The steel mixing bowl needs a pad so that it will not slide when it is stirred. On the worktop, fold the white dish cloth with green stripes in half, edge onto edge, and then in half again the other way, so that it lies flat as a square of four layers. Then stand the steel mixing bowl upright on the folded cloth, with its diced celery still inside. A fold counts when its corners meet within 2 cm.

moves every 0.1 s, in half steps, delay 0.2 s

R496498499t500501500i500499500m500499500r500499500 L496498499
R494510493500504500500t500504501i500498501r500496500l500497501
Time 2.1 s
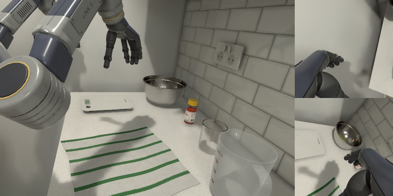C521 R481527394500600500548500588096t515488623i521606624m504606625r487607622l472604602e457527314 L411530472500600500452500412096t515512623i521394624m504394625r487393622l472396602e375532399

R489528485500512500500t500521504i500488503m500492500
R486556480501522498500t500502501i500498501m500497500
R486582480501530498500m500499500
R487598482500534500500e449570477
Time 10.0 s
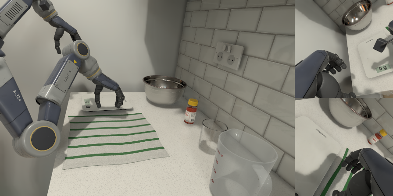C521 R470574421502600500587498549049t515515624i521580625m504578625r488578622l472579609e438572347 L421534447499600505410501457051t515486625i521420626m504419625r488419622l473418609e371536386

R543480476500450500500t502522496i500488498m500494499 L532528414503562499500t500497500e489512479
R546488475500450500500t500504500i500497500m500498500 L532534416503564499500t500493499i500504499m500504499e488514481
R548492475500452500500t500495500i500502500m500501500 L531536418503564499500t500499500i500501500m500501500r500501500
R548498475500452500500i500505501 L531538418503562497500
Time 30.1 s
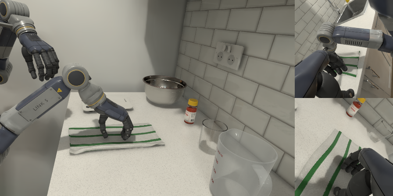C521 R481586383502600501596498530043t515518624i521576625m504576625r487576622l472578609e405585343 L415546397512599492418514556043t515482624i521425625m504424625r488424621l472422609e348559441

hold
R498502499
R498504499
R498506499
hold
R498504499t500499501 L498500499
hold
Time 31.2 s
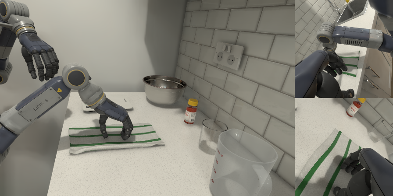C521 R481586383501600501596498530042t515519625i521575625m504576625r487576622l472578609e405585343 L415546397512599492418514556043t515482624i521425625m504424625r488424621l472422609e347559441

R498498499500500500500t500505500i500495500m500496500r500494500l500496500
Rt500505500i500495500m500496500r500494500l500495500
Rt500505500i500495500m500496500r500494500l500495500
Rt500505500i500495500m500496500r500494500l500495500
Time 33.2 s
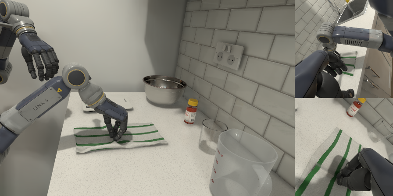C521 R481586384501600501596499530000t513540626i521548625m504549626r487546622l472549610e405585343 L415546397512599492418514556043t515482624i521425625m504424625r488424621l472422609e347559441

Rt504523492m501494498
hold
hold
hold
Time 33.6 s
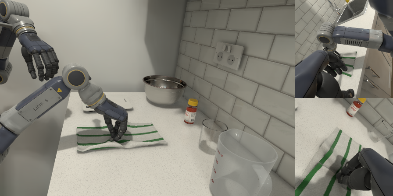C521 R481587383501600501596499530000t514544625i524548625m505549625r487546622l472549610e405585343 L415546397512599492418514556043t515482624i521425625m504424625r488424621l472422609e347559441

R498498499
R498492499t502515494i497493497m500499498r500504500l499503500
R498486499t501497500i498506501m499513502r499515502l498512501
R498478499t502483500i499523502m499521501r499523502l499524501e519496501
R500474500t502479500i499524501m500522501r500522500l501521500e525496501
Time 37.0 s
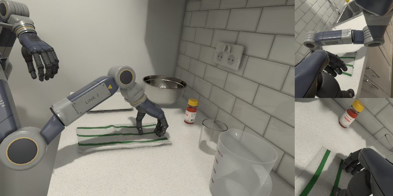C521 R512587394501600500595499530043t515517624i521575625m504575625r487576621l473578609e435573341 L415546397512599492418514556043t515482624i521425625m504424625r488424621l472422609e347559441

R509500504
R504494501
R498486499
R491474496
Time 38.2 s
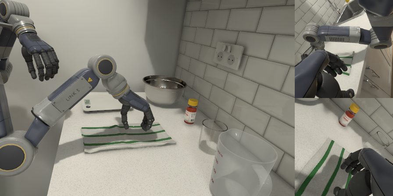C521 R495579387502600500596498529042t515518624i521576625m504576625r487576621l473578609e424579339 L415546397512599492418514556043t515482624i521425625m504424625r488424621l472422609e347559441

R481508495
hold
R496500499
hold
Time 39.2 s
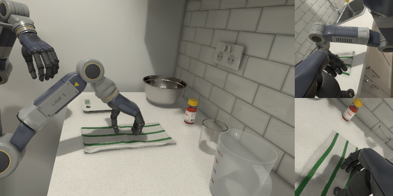C521 R490584386501600500596499530043t515518624i521576625m504576625r487576621l473578609e416582341 L415546397512599492418514556043t515482624i521425625m504424625r488424621l472422609e347559441

R496516499
hold
R498508499
hold
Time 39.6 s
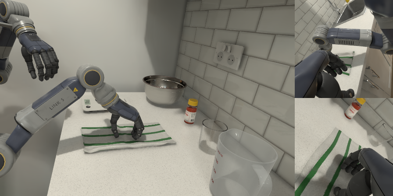C521 R490587385501600500595499530042t515519624i521576625m504576625r487576621l473578609e414583341 L414546397512599492418514556043t515482624i521425625m504424625r488424621l472422609e347559441

hold
Rt500499501
R498506499
hold
Rt500498501
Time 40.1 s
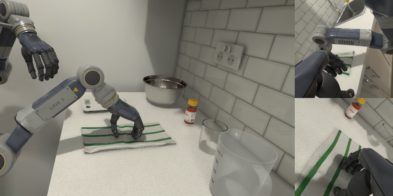C521 R490587386501600500595499530042t515518624i521575625m504575625r487576621l473578609e415582341 L415546397512599492418514556043t515482624i521425625m504424625r488424621l472422609e347559441

hold
hold
Rt500505499i500496500m500495500r500495500l500495500
Rt500506499
R498506499i500496500m500495500r500495500l500495500
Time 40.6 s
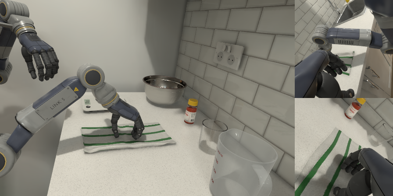C521 R490587386501600500595500530041t515519625i521575625m504575625r487575621l473577609e415582341 L415546397512599492418514556043t515482624i521425625m504424625r488424621l472422609e347559441

Ri500496500m500495500r500495500l500495500
Rt500504500i500496500m500495500r500495500l500495500
Ri500496500m500495500r500495500l500495500
Rt500504500i500496500m500495500r500495500l500495500
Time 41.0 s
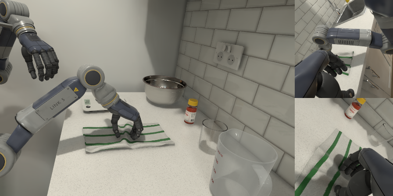C521 R490587386501600500595499530031t515523624i521569625m504568625r487568621l472570609e415582341 L415546397512599492418514556043t515482624i521425625m504424625r488424621l472422609e348559441

Rt500504500i500496500m500495500r500495500l500495500
R498508499t500505500i500496500m500495500r500495500l500495500
Ri500496500m500495500r500495500l500495500
R498506499t501505500i500496500m500495500r500495500l500495500
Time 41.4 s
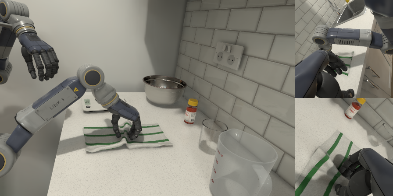C521 R490587386501600500595499530024t514525624i521565625m504563625r487562622l472564609e415582341 L415546397512599492418514556043t515482624i521425625m504424625r488424621l472422609e348559441

Rt501505500i500496500m500495500r500495500l500495500
Rt501506500i500496500m500495500r500495500l500495500
Rt501506500i500496500m500495500r500495500l500495500
Rt500506500i500496500m500495500r500495500l500495500
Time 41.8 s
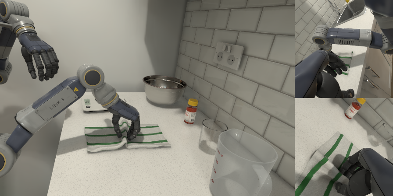C521 R490587385501600500595499530013t515530624i521559625m504556625r487555622l472557609e415582341 L415546397512599492418514556043t515482624i521425625m504424625r488424621l472422609e347559441

Rt500506500i500496500m500495500r500495500l501495500
Rt500506500i500496500m500495500r500495500l501495500
Rt500507500i500496500m500495500
Rt500502499i500495500
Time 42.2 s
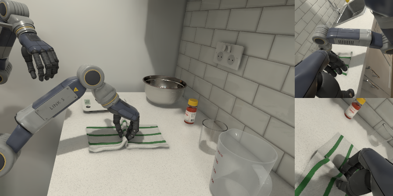C521 R490587386501600500595499530003t515534625i521554625m504551626r487549622l472551609e415582341 L415546397512599492418514556043t515482624i521425625m504424625r488424621l472422609e347559441

Ri500495499m500498499
Rt500504499i500495499m500498499
Rt501513497m501497498
Rt502520495i499494497m501495498
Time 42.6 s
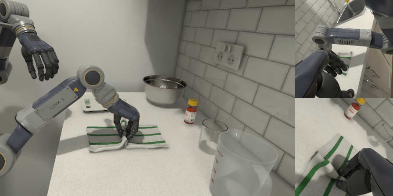C521 R491587386501600500595499530001t515534625i521550626m503549626r487547622l473549609e415582341 L415546397512599492418514556043t515482624i521425625m504424625r488424621l472422609e347559441

Rt502523492i499491496m501494497
Rt502523492
hold
hold
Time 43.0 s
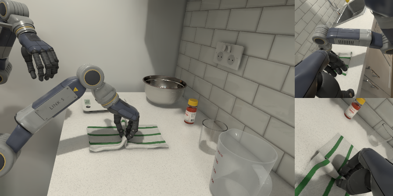C521 R490586385501600500595499530000t515536625i521552626m504549626r487547622l473549609e415582341 L415546397512599492418514556043t515482624i521425625m504424625r488424621l472422609e348559441

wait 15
R493488497
R482472496
R469454491502498501500
R456440488502496501500
R444430483500496500500
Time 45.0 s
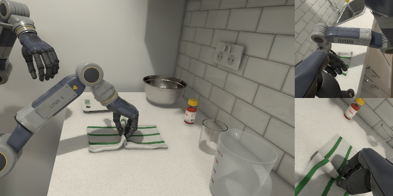C521 R489584385501600500595499530000t515537625i521552626m504550626r487547622l473549609e416582341 L415547397512599492418514556043t515482624i521425625m504424625r488424621l472422609e348559441

R437428480500496500500
R436430478500496500500
R439430481500496500500e559464452
R444434483500496500500e578424390
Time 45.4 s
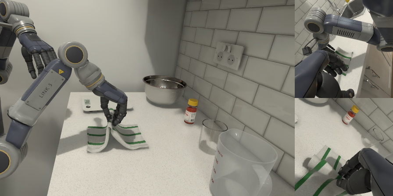C521 R478570382501600501594499533000t515537625i521552626m504550626r487547622l473549609e420580340 L415546397512599492418514556043t515482624i521425625m504424625r488424621l472422609e348559441

R448444480e575398370
R452450480499498504500e562394391
R466450487e555402429
R486456497501498503500e540422457
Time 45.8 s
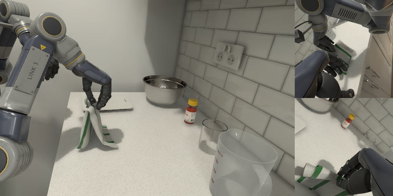C521 R465555378502600501594498535000t515537625i521552626m504550626r487547622l473549609e437561316 L415546397512599492418514556043t515482624i521425625m504424625r488424621l472422609e347559441

R507476505e520460480
R526500510e506490496
R542516514e497508503
R556522517
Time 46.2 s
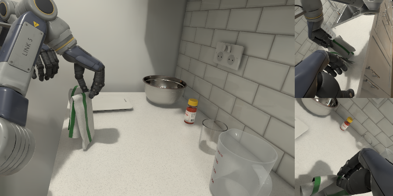C521 R464548378501600501593499536000t515537625i521552626m504550626r487547622l473549609e442551311 L415546397512599492418514556043t515482624i521425625m504424625r488424621l472422609e347559441

R562526521
R566526523
R568522523
R571518522
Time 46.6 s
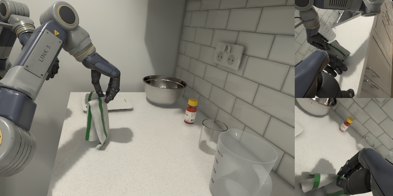C521 R475553381500600501593500536000t515537625i521552626m504550626r487547622l473549609e442553312 L415546397512599492418514556043t515482624i521425625m504424625r488424621l472422609e347559441

R570518524e518492515
R568518523e518490513
R567522521
R564528522
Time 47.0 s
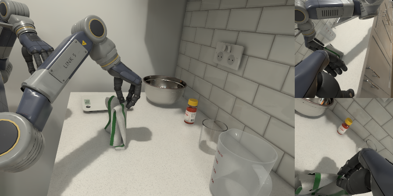C521 R493558387500600501593500536000t515537625i521552626m504550626r487547622l473549609e446551317 L415546397512599492418514556043t515482624i521425625m504424625r488424621l472422609e347559441

R561540521
R557554519
R553564518
R549568516e500514517
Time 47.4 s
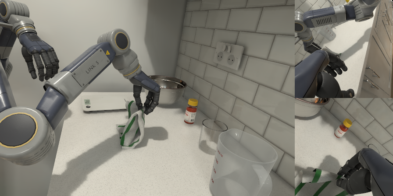C521 R507566391500600501593500536000t515537625i521552626m504550626r487547622l473549609e448553321 L415546397512599492418514556043t515482624i521425625m504424625r488424621l472422609e347559441

R541566516e499512515
R532554512
R519536507
R509520504
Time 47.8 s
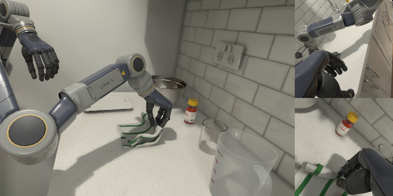C521 R518581395500600501593500536000t515537625i521552626m504550626r487547622l473549609e448555325 L415546397512599492418514556043t515482624i521425625m504424625r488424621l472422609e347559441

R502508501
hold
hold
R502496501 L498500499500498500500
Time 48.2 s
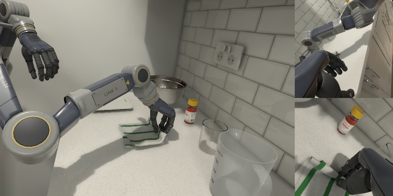C521 R520585395500600501593499536000t515537625i521552626m504550626r487547622l473549609e448556326 L415546397512599492418514556043t515482624i521425625m504424625r488424621l472422609e347559441

R506496502t501516494i499495497m500497498r500504501l498504501 L498500499500494500500
R509494504t500500498i500509500m500511500r499515501l497515502 L498500499500490500500
R511492504t500485499i500518500m500522499r499524501l499522501 L498500499500488500500
R515494506t500479500i500520500r500523499l501520499 L498500499500488500500
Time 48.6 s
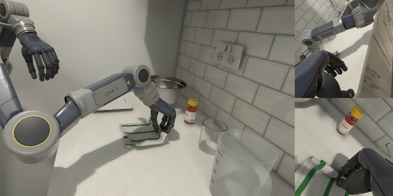C521 R521585396500600501593499536000t515537625i521553626m504551626r487550622l472552610e449555327 L415547397512599492417514553043t515482624i521425625m504424625r488424621l472422609e347560441

R517496506i500516500m500515500r501514499l502514498 L498500499500488500500
R519498505t500492500i500508500m500507500r501506499l502508499 L500500500500488500500
R519502505 L500500500500488500500
R515508506r500501500l500502500 L498500499500488500500
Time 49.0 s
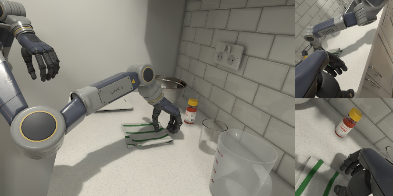C521 R525584397501600501593499536040t515519624i521575626m504574626r487575622l472575610e452553329 L415547397512599493412514546043t515482624i521425625m504424625r488424621l472422609e347560440

R509512504 L498500499500488500500
R506508502 L498502499502488501500
R504504501 L498502499502488501500
R504504501 L500500500500488500500
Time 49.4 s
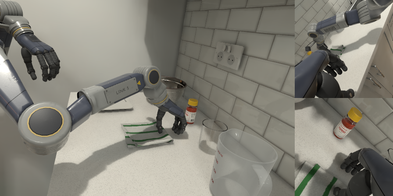C521 R529586398500600501593499536044t515517624i521576626m504576626r487576622l472578610e453553331 L416547397513599494408514537043t515482624i521425625m504424625r488424621l472422609e348560440

R504502501t500502500 L500500500500488500500
R506492502 L501500498500488500500
R506480500t500503500 L501500498500488500500
R504460500e513478499 L500500500500488500500
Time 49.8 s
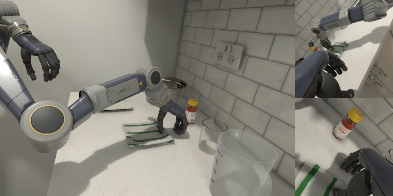C521 R530586399500600501593499536044t515516624i521576626m504576626r487576622l472578610e454552332 L416547397513599496405513529043t515482624i521425625m504424625r488424621l472422609e348560439

R498444499501496498500t500501500e517470496 L498500499500486500500
R493440495501476498500t500499500 L496500499500486500500
R489446489500456500500t500499500 L498500499500488500500
R479454475500444500500 L500500500502488501500
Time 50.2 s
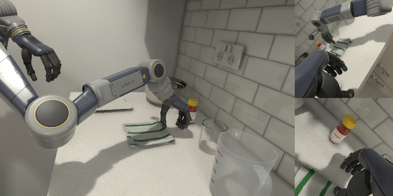C521 R531578399501600501592499540042t515519624i521576626m504576625r487576622l472578610e456547330 L417548397513599497403513519043t515482624i521425625m504424625r488424621l472422609e349560438

R468464465500440500500 L500500500502488501500
R462476460500440500500 L500500500500488500500
R456484458500438500500 L498500499500488500500
R455492455500438500500e489496472 L498502499500488500500
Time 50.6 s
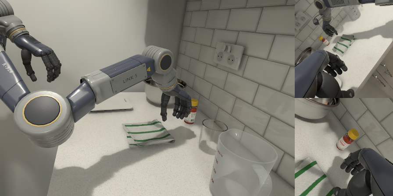C521 R526569393501600501568499573043t515518624i521576626m504576625r487576622l472578610e455545324 L417548398512599499401513510043t515482624i521425625m504424625r488424621l472422609e350560437

R455500455500438500500e491494478 L499502497500488500500
R457506456499438502500 L500500500500488500500
R457512456499440502500 L500500500500488500500
R459518457500440500500 L500500500500488500500
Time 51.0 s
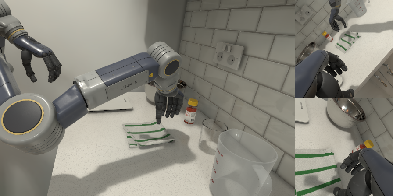C521 R517568384501600501527498596043t515518624i521576626m504576625r487576622l472578610e452544319 L418548398512599500401512501043t515482624i521425625m504424625r488424621l472422609e351559436

R460522459500440500500 L498500499500490500500
R466524466499452502500 L498500499
R472526472499466502500
R479524481499482502500e496502494 L497500501
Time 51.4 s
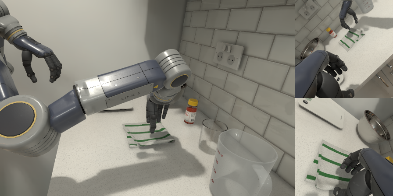C521 R509572375501600502483498599043t515518624i521576626m504576625r487576622l472578610e451545318 L418549398512599500401512493043t515482624i521425625m504424625r488424621l472422609e352559435

R487518489 L498500499
L498500499
R494502498
hold
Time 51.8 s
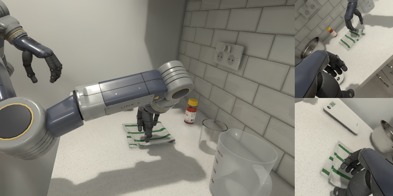C521 R506577372500600502472498596043t515518624i521576626m504576625r487576622l472578610e450546317 L418549398512599500401512493043t515482624i521425625m504424625r488424621l472422609e352559435

hold
R503506493498496499500
R508516486499494497500
R509522486
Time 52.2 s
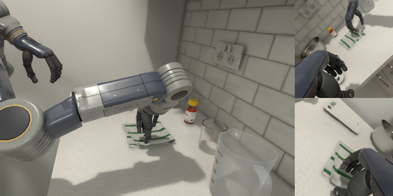C521 R505577372499600502473498596043t515518624i521576626m504576625r487576622l472578610e450546317 L418549398512599500401512493043t515482624i521425625m504424625r488424621l472422609e352559435

R506524489500500500500
R500520494
R499516497
R498510499
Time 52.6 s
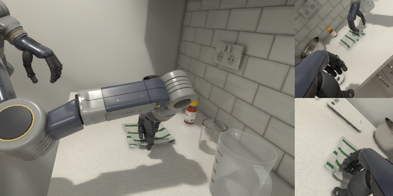C521 R508582369500600501470499595043t515518624i521576626m504576625r487576622l472578610e450546317 L419549398512599500401512493043t515482624i521425625m504424625r488424621l472422609e352559435

hold
R496500499
hold
hold
